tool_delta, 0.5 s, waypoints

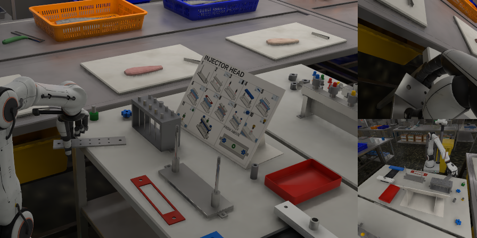R -366 968 1614, 0 100 -2, -21 2 98, 44, tips 21 34 177, 34 99 177, 9 99 178, -14 57 93, -30 55 85. Base. Camera 1811, 2 46 89, 100 -4 0

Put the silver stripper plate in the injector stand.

R501501498486500502507t500497500i500503500m500503500r500500500l500500500 B500500500
